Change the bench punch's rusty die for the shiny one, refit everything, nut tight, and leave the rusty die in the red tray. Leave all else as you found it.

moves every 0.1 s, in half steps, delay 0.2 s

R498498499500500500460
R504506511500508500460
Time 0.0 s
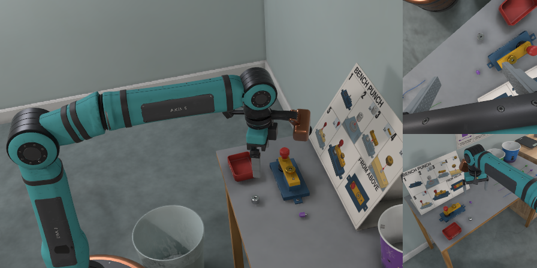C538 R513751534500600500525500597110

R514518526500518500460
R526534545500530500472
R533544557500538500500
R538550566501544498500
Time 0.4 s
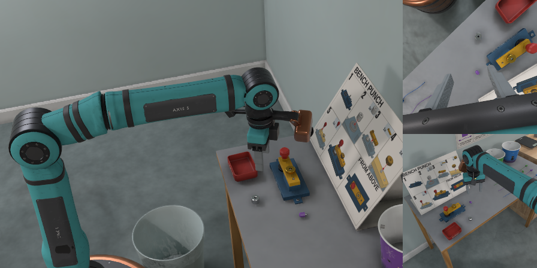C538 R515753537500600500534500594046

R541552569501546498500
R539552568501548498500
R541552569500548500500
R539552568500548500500
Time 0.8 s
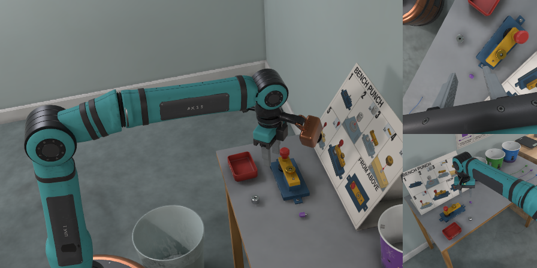C538 R522761547500600500555500584046

R541552569500546500500
R537548563501542498500
R531540554501536498500
R521526536503526499500
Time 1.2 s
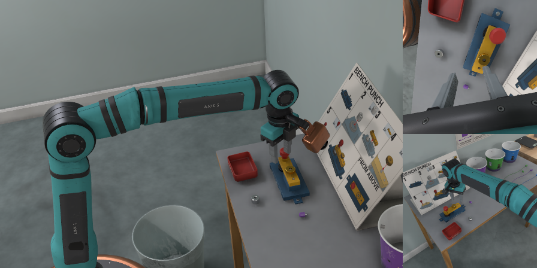C538 R529771560500600499576501565046

R509512519
hold
R497498501500500500500
hold
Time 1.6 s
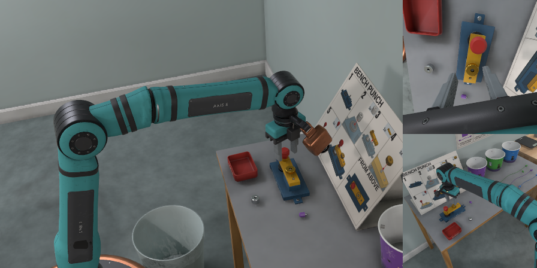C538 R533776566500600500585500553046

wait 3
R497496497
R495494496
hold
hold
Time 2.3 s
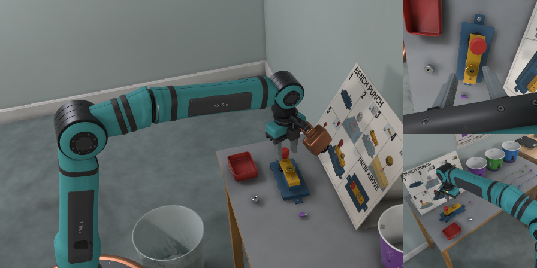C538 R533776566500600500585500553046

hold
R506510492
R511526485
R515548482
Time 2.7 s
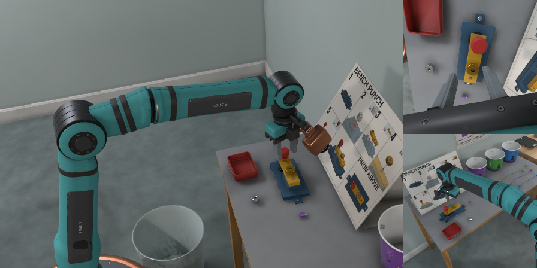C538 R533776565500600500585500553046

R511560485
R507556490
R501542494
R499522497
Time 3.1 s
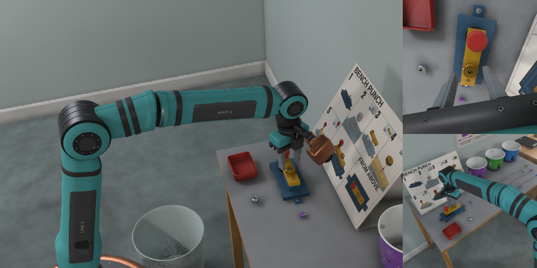C538 R535785563500600500585500553046

hold
hold
R498498499500500500460
R498498499500500500460
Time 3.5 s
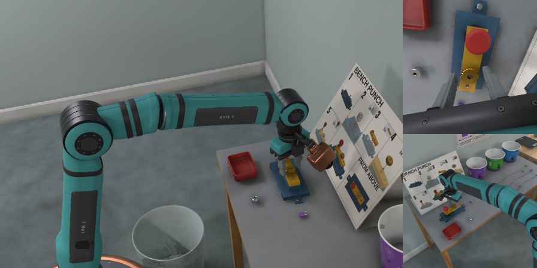C538 R536789563500600500585500553046

R498498499500500500460
R498498499500500500473
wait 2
R499498497500458500500
R499498497500416500500
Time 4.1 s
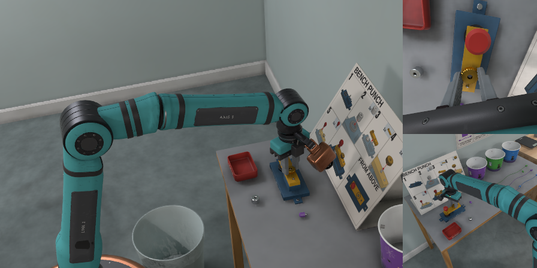C538 R536789563500600500585500553027

R499498497500384500500
R498498499500376500500
R498498499500372500500
R498498499500372500500
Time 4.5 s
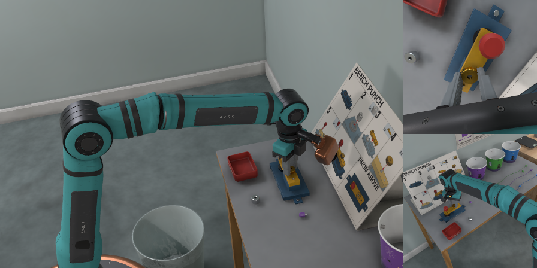C538 R535789563500600500551500586027

R498498499500372500500
R498498499500374500500
R498498499500374500500
R498498499500374500500
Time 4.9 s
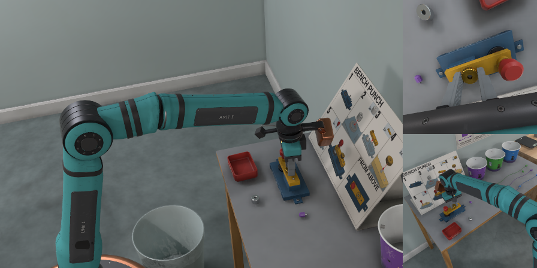C538 R535789563500600500476500597027

R498498499500372500500
R498498499500372500500
R498498499500374500500
R498498499500374500500
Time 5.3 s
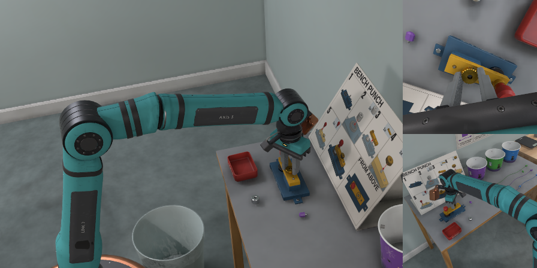C538 R536789563500600500416500554027

R498498499500374500500
R498498499500374500500
R498498499500374500500
R498498499500374500500
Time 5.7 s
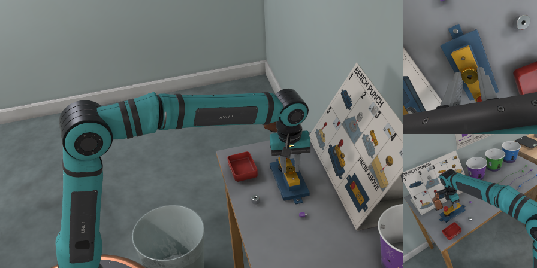C538 R536788563500600500402500480027

R498498499500374500500
R498498499500374500500
R498498499500372500500
R498498499500380500500
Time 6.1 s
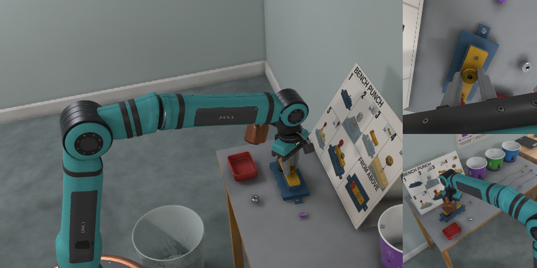C538 R536788563500600500443500418027

R498498499500416500500
R498498499500456500514
R496498498500486500509
hold
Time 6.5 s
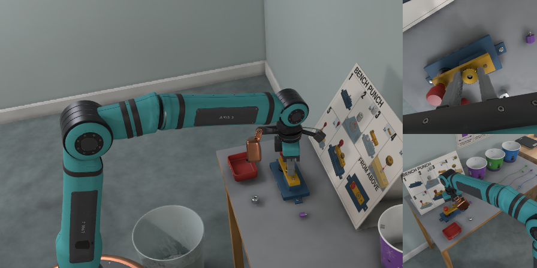C538 R536788563500600500502500400028

hold
R498498499500508500500
R498498499500546500500
R498498499500592500500
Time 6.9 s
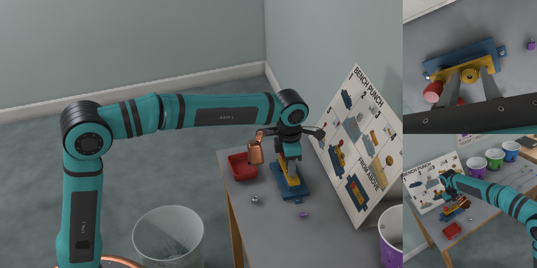C538 R535789563500600500505500400036

R498496499500624500500
R498496499500636500500
R498496499500638500500
R498498499500638500500
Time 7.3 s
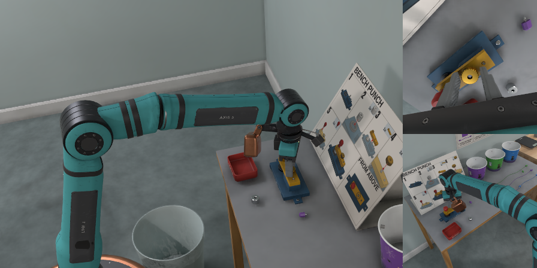C538 R536789563500600500454500411036

R496498498501638498500
R496498498501638498500
R496496498501638498500
R498496499500640500500
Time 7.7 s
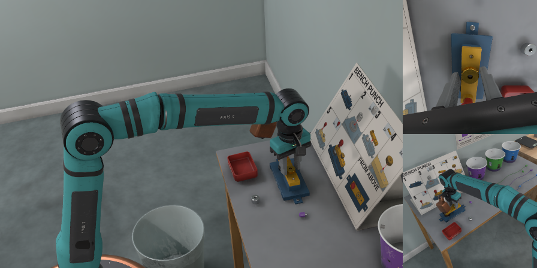C538 R536789563500600500403500475036

R498496499500640500500
R498498499501638498500
R498498499501638498500
R498496499501638498500
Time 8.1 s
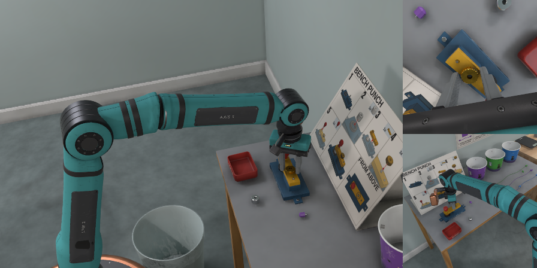C538 R536789563499600500417500555036

R499496497500638500500
R498496499500638500500
R496498498500638500500
R496498498500638500500
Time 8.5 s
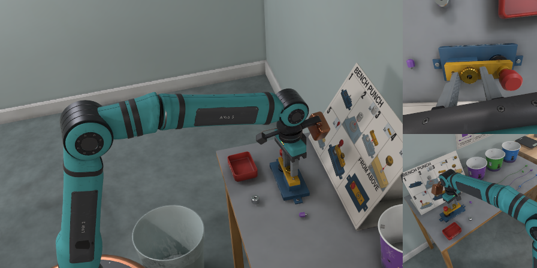C538 R536789563500600500475500597036

R496498498498638499500
R498496499498638499500
R498496499498638499500
R498496499500640500500
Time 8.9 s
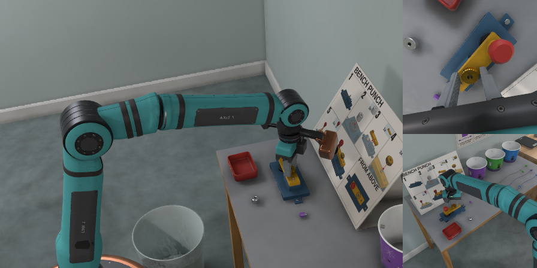C538 R535789563500600500563500577036

R498498499500640500500
R498498499500638500500
R498498499500638500500
R498496499500630500500
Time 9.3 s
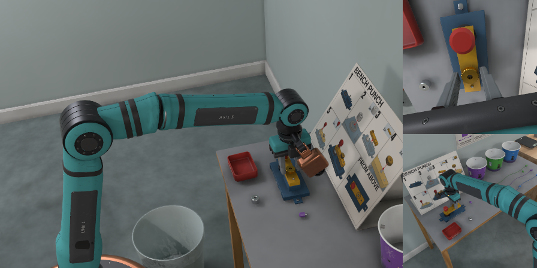C538 R536789563500600500600500504036

R498496499500592500500
R498496499500548500500
hold
R499498497500502500464
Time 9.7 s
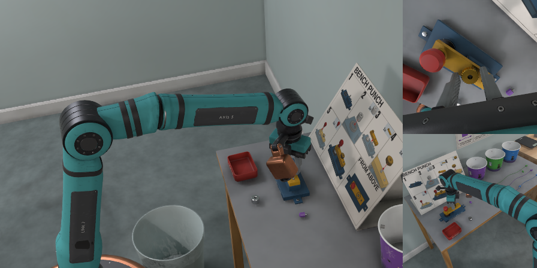C538 R536789563500600500582500442036

hold
hold
hold
hold
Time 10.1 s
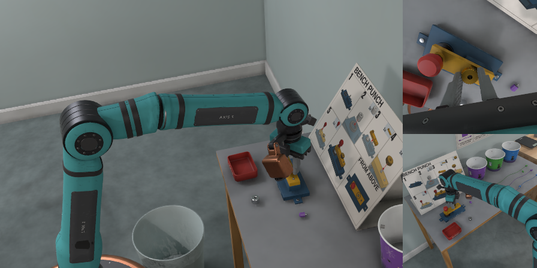C538 R536789563500600500578500437027

hold
R496498498500454500500
R496498498500408500500
R496498498500372500500
R498498499500364500500
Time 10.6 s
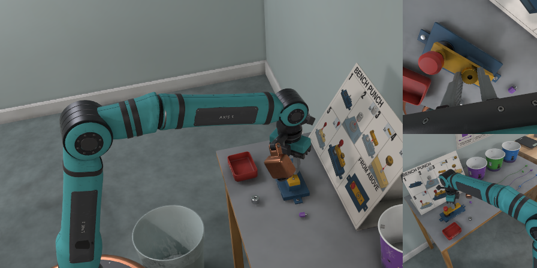C538 R536789563500600500586500448027

R498498499500362500500
R498498499500362500500
R498498499500360500500
R499498497500360500500
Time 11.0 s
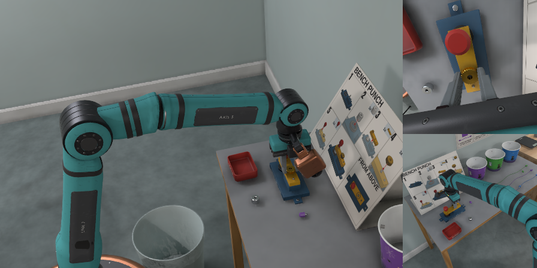C538 R536789563500600500593500537027

R499498497500362500500
R499498497500362500500
R498498499500362500500
R498498499500362500500
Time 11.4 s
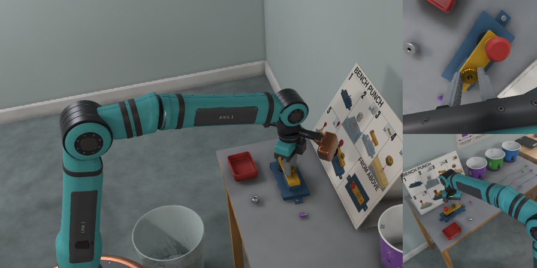C538 R535789563500600500544500590027

R498498499500362500500
R498498499500360500500
R498498499500360500500
R498498499500362500500
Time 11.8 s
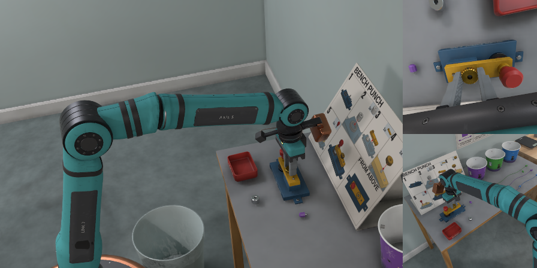C538 R535788563500600500463500593027

R498498499500362500500
R498498499500362500500
R498498499500362500500
R498498499500362500500
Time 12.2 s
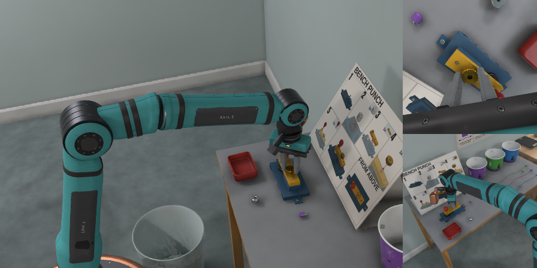C538 R536788563500600500403500525027

R498498499500360500500
R498498499500360500500
R498498499500362500500
R498500499500362500500
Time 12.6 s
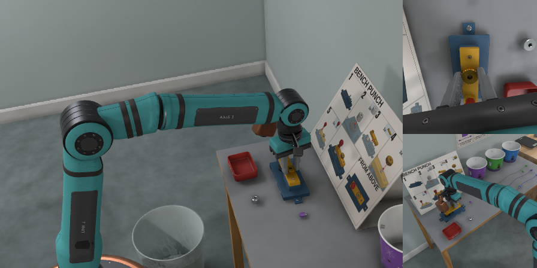C538 R536788563500600500411500453027

R498500499500362500500
R498500499500368500500
R498500499500408500500
R498500499500452500515
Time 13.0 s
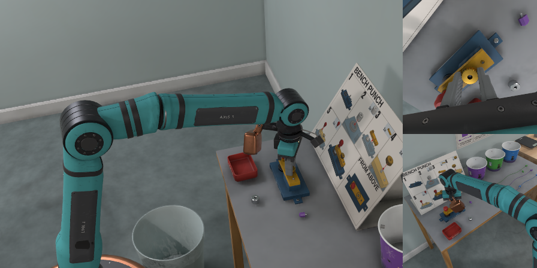C538 R536788563500600500485500401027

R498500499500484500509
hold
R496496498
R496496498500510500500
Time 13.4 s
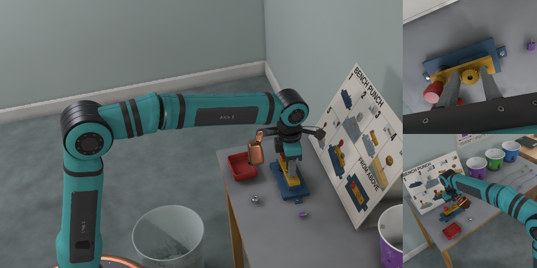C538 R536789563500600500506500400036

R496496498500548500500
R498496499500592500500
R498496499501624498500
R498498499501636498500
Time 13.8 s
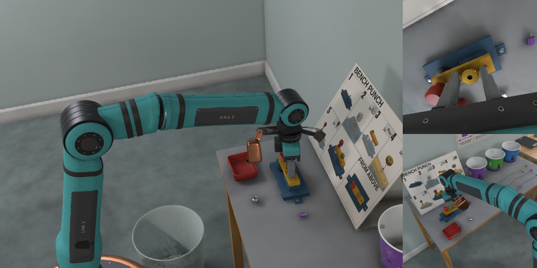C538 R536789563500600500482500402036

R496498498501638498500
R498498499500638500500
R498496499502638501500
R498496499502638501500
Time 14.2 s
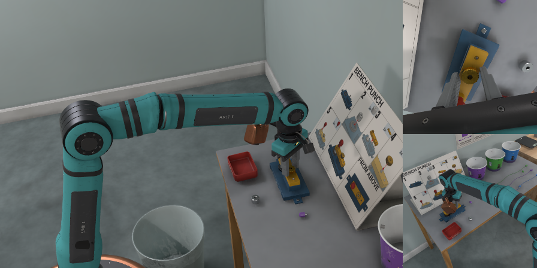C538 R536789563500600499416500446036

R497496497501638498500
R496496498501638498500
R498498499501638498500
R498498499501640498500
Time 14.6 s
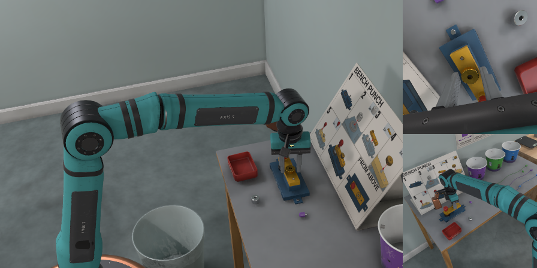C538 R536789563500600500404500526036

R498498499500640500500
R496496498500638500500
R498496499500638500500
R498496499501638498500
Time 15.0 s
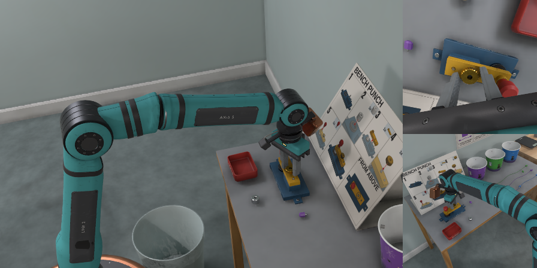C538 R536789563500600500447500585036

R498498499501638498500
R496498498500638500500
R496498498500638500500
R498496499500638500500
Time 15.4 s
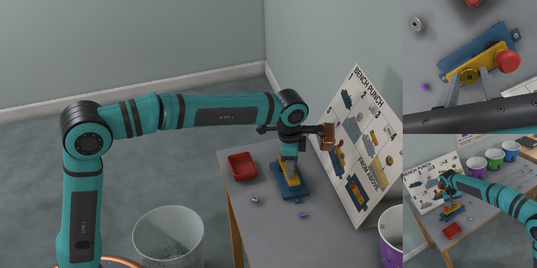C538 R536789563500600501537499593036

R498496499498638499500
R498496499500638500500
R498498499500638500500
R498498499500640500500
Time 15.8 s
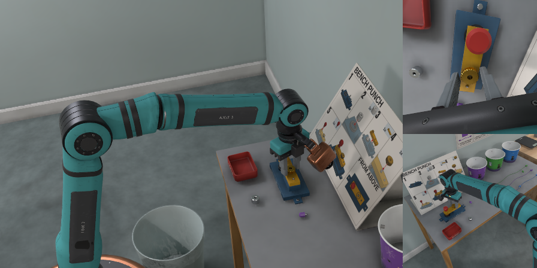C538 R536789563500600500594500535036

R498496499499640502500
R498496499499632502500
R498496499500592500500
hold
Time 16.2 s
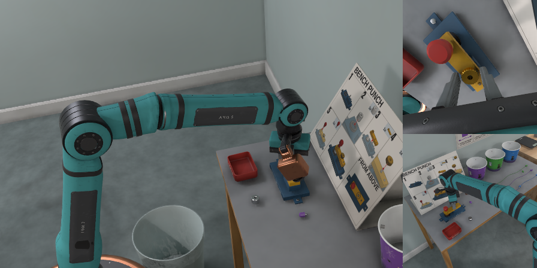C538 R536789563500600500593500463036

hold
R499498497500502500464
hold
hold
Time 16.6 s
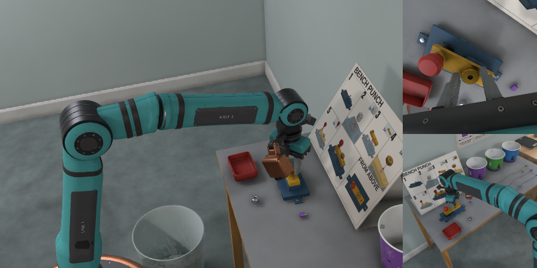C538 R536789563500600500578500437035

hold
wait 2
R496498498500454500500
R496498498500406500500
R496498498500372500500
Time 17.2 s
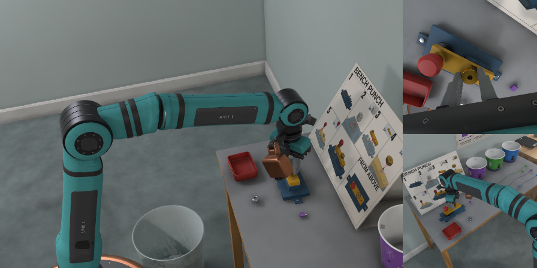C538 R536789563500600500581500442027

R496498498500364500500
R498498499500362500500
R498498499500362500500
R499498497500362500500
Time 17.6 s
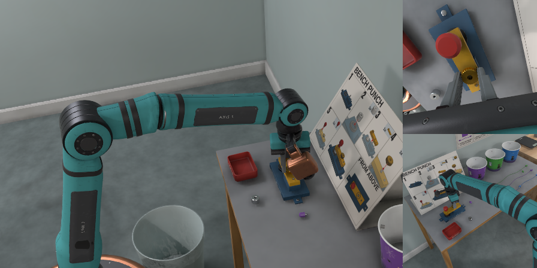C538 R536789563500600500599500517027

R499498497500362500500
R499498497500362500500
R499498497500362500500
R498498499500360500500
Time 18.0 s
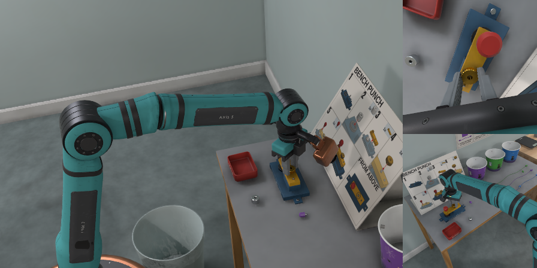C538 R535788563500600500562500578027

R498498499500360500500
R498498499500360500500
R498498499500362500500
R498498499500362500500
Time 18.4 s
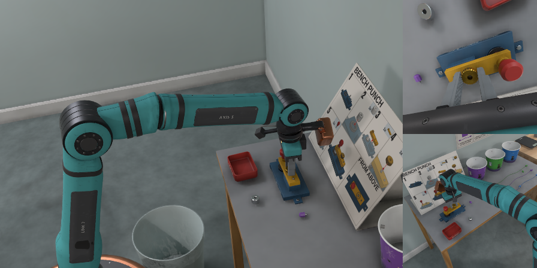C538 R535788563500600500483500599027

R498498499500362500500
R498498499500362500500
R498498499500362500500
R498500499500362500500
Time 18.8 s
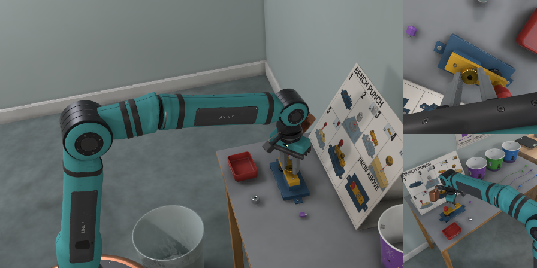C538 R535788563500600500416500554027

R498500499500362500500
R498500499500360500500
R498500499500360500500
R498500499500362500500
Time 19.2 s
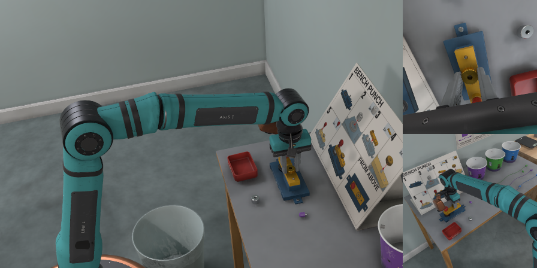C538 R536788563500600500407500463027

R498500499500362500500
R497500501500362500500
R497500501500368500500
R498500499500408500500
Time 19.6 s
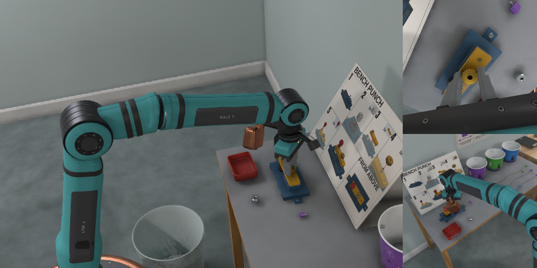C538 R536788563500600500465500406027

R496500498500452500515
R496500498500484500509
hold
R498496499
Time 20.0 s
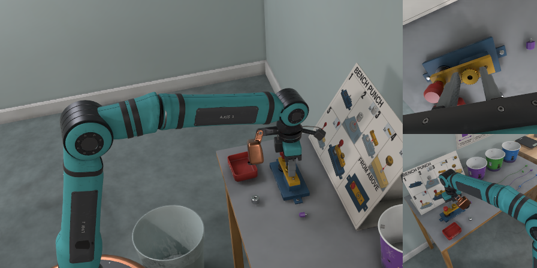C538 R536789563500600500505500400042

R498496499501510498500
R498496499501548498500
R498496499500592500500
R498496499500624500500
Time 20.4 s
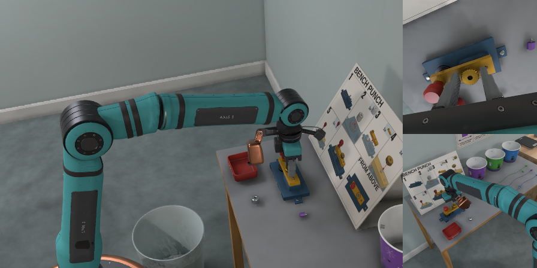C538 R536789563500600500503500400036

R498498499500636500500
R496498498500638500500
R496498498503638499500
R499496497503638499500
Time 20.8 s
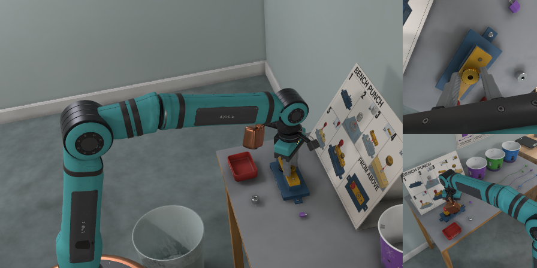C538 R536789563500600499429499430036

R499496497501638498500
R498496499500638500500
R498498499500638500500
R496498498501638498500
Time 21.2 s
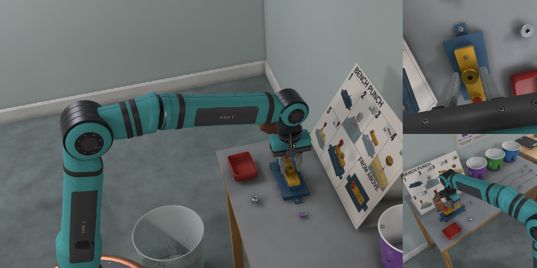C538 R536789563500600500400500495036

R496498498501638498500
R496496498501640498500
R498496499501640498500
R498496499500638500500
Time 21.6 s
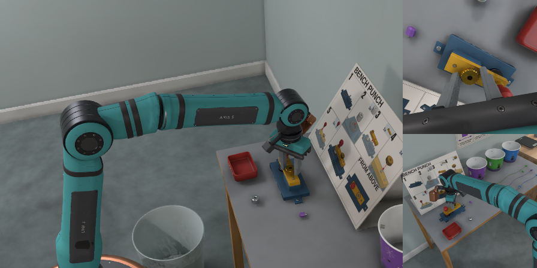C538 R535789563500600500438500578036

R498498499500638500500
R498498499500638500500
R498498499500638500500
R498496499500638500500
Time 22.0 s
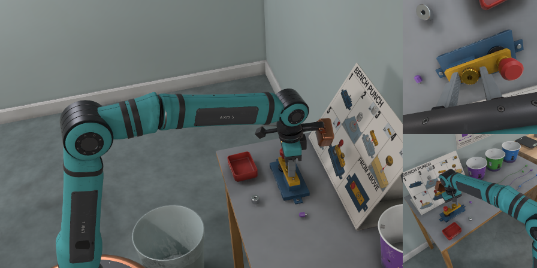C538 R536789563500600500517500599036

R498496499498638499500
R498496499498638499500
R498498499500638500500
R496498498500638500500
